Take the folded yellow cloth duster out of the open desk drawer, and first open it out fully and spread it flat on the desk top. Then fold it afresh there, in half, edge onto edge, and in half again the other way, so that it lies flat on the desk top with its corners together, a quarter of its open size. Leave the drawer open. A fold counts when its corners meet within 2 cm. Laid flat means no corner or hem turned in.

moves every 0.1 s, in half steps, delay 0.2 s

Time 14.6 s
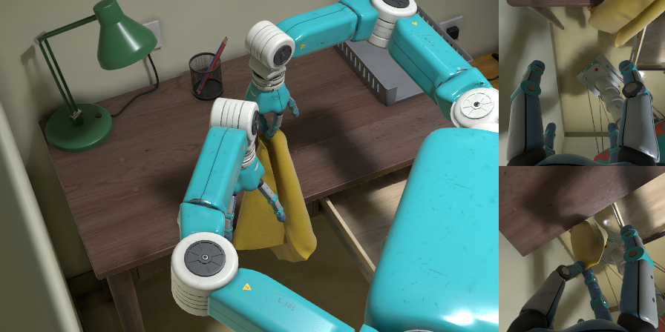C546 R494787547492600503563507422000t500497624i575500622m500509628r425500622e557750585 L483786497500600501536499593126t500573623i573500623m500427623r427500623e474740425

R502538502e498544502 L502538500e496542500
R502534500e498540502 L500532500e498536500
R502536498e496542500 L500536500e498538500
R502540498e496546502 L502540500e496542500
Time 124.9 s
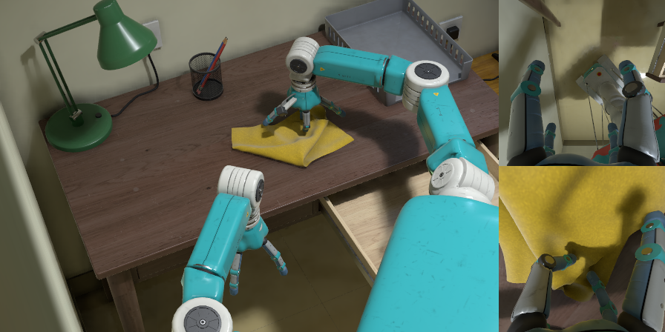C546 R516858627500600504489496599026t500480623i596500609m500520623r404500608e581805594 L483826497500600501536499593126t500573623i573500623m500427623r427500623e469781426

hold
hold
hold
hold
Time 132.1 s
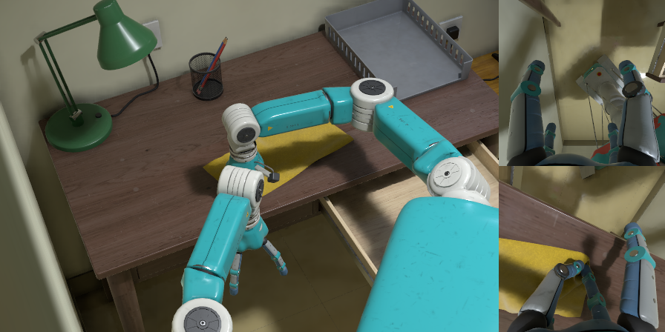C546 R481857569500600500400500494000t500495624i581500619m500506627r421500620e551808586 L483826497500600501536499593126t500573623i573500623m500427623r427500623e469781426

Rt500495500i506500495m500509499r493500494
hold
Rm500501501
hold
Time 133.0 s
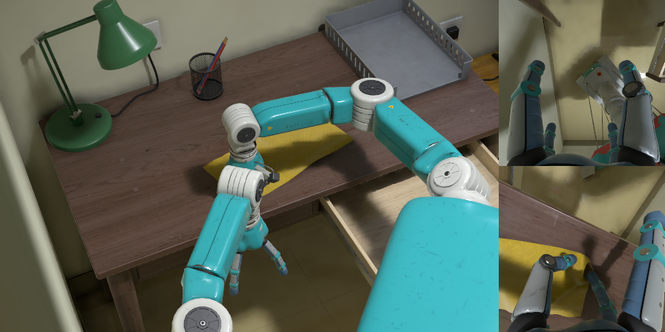C546 R481857569500600500400500494024t500481623i596500609m500519623r404500608e551808586 L483826497500600501536499593126t500573623i573500623m500427623r427500623e469781426

R500466500
R496458500
R495456507500510500500
R495458513500524500500
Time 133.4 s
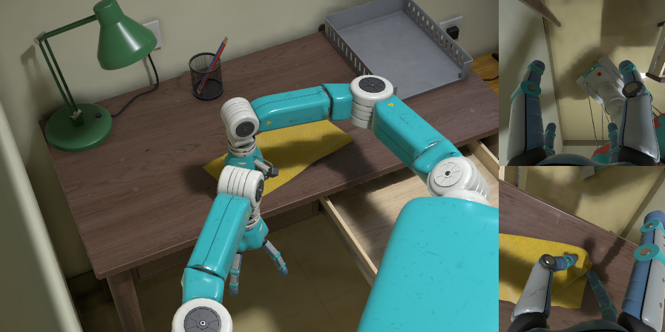C546 R480852569500600500400500494024t500481623i596500608m500519623r404500608e551806586 L483826497500600501536499593126t500573623i573500623m500427623r427500623e469781426

R496460519500534500500
R496464520500534500500
R498476516500522500500
hold
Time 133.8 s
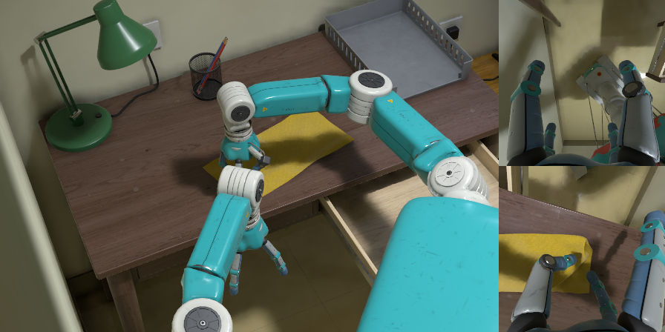C546 R479844572500600500400500510024t500481623i596500608m500519623r404500608e549802586 L483826497500600501536499593126t500573623i573500623m500427623r427500623e469781426

R502496500500502500500
hold
R500496502t500498500m500502500
R503498530500504502500
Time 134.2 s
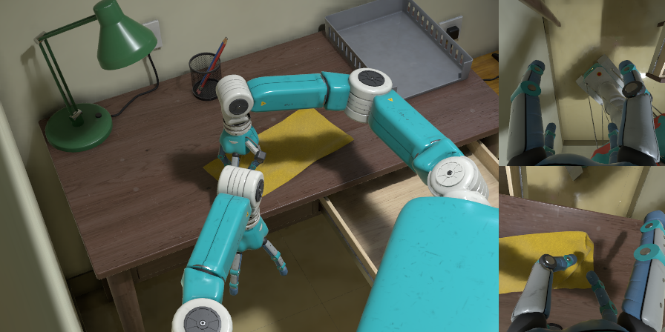C546 R478841574500600500402500520024t500481623i596500608m500519623r404500608e549801586 L483826497500600501536499593126t500573623i573500623m500427623r427500623e469781426

R505502566500512502500
R507504586500516500500
R507508586500516498500
R505522566502510500500
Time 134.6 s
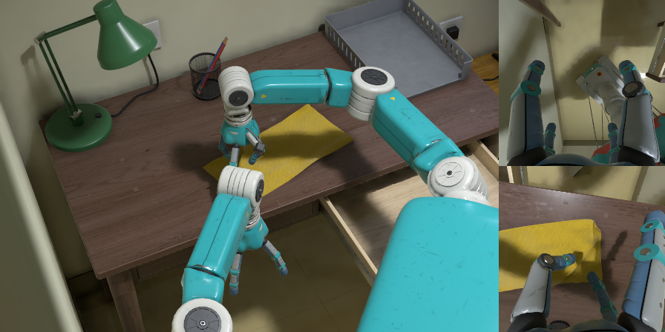C546 R479841583499600500403499526028t500479623i596500608m500520623r404500608e550801586 L483826497500600501536499593126t500573623i573500623m500427623r427500623e469781426

R504540540502504502500
R502544518
R500536504
R502520500
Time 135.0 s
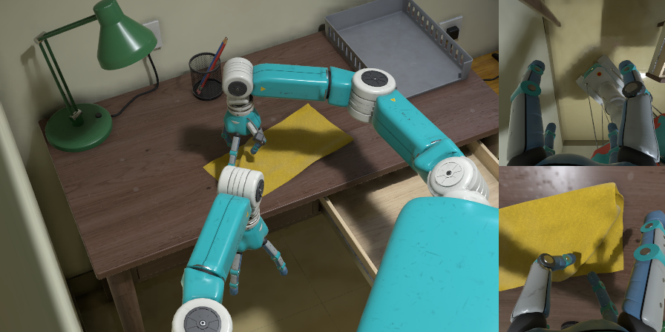C546 R479848596499600500405500532028t500479623i596500608m500521623r404500608e551802587 L483826497500600501536499593126t500573623i573500623m500427623r427500623e469781426

hold
hold
hold
R500498500
R500502500
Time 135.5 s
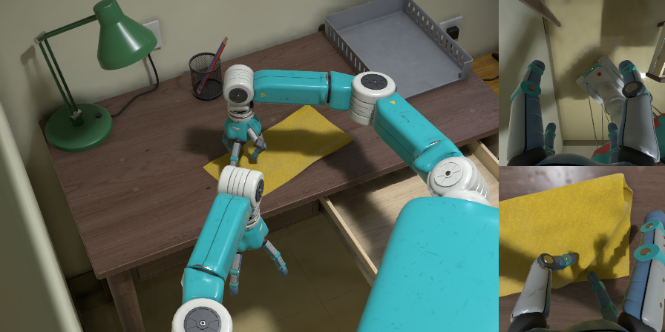C546 R479852596499600500405499532028t500479623i596500608m500521623r404500608e552804587 L483826497500600501536499593126t500573623i573500623m500427623r427500623e469781426

R498504498
R498506500
R500506500500500502500
R500506500
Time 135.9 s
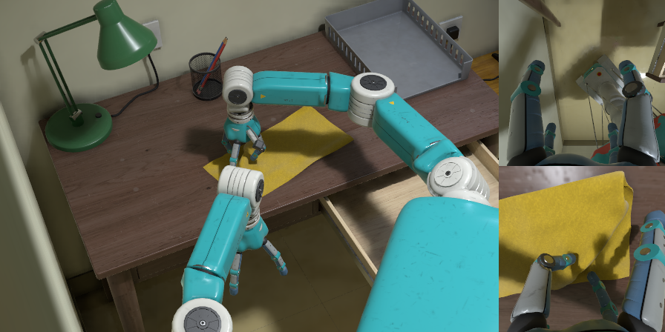C546 R479854596499600500405499532028t500479623i596500608m500521623r404500608e551805586 L483826497500600501536499593126t500573623i573500623m500427623r427500623e469781426

R498504500
R498504500
R500506500502500502500
R502506498
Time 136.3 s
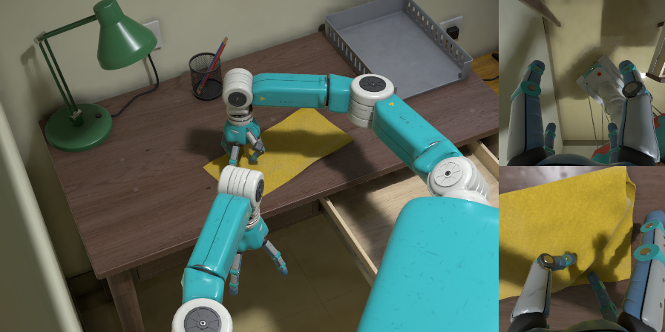C546 R478855596498600500405498532028t500479623i596500608m500521623r404500608e551806586 L483826497500600501536499593126t500573623i573500623m500427623r427500623e469781426

R502506498
R500506500
R500506500
R502504500
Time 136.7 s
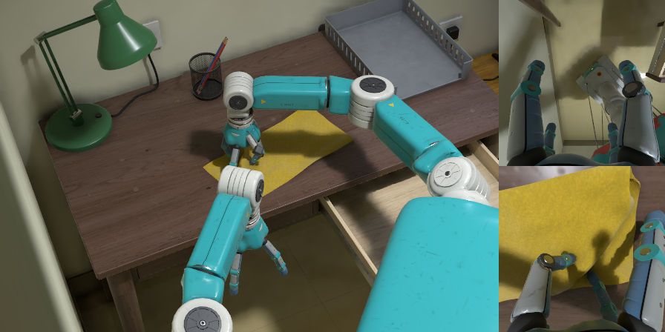C546 R478857596498600501405498532028t500479623i596500608m500521623r404500608e551807586 L483826497500600501536499593126t500573623i573500623m500427623r427500623e469781426

R502506500
R502506500
R502496500
hold
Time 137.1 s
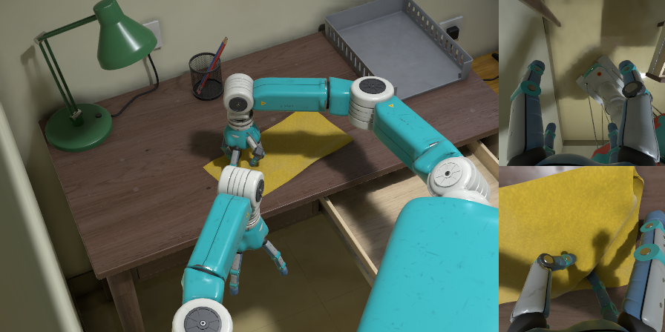C546 R478859596498600501405497532028t500479623i596500608m500521623r404500608e551807586 L483825496500600501536499593126t500573623i573500623m500427623r427500623e469781426

hold
hold
hold
hold
Rt500505500m500496500
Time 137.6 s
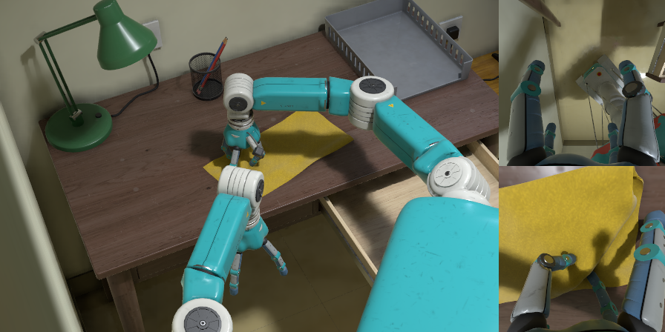C546 R478858596498600501405498532028t500479623i596500608m500521623r404500608e551807586 L483826497500600501536499593126t500573623i573500623m500427623r427500623e469781426

R502498498
R504498498t500505500m500495500
R508498497t500505500m500495500
R508498497t500505500m500495500
R508498497t500504500m500495500
R508498497t500504500m500495500
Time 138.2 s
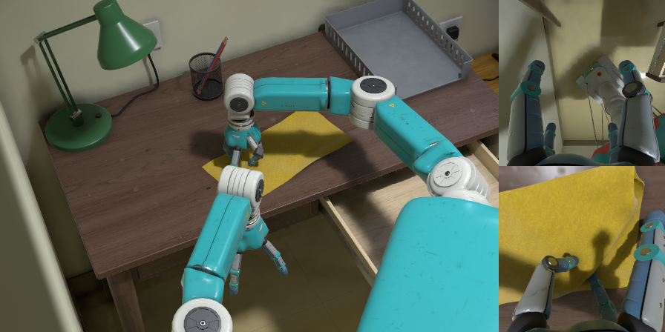C546 R479858596498600501405498532017t500485623i596500608m500516623r404500608e552807587 L483826497500600501536499593126t500573623i573500623m500427623r427500623e469781426

R508498497500500502500t500504500m500495500
R508498497500500504500t500504501m500495500
R508498497t500504501m500494500
R506498499500500504500t500504500m500494499
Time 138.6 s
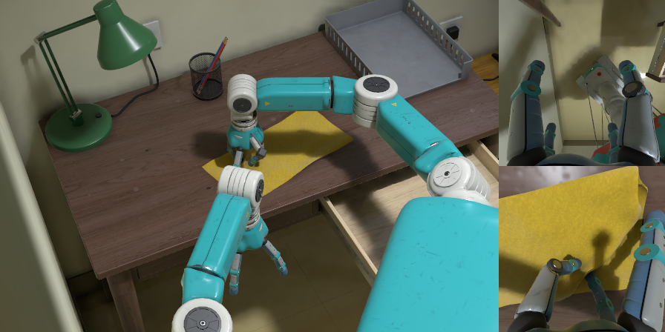C546 R480858596497600501405497532006t500491623i596500608m500511623r404500608e554807588 L483826497500600501536499593126t500573623i573500623m500427623r427500623e469781426

R506498499t500505500m500492501
Rt500506499m500491500
Rt500506499
Rt500506497i499500501m500488496r500500501
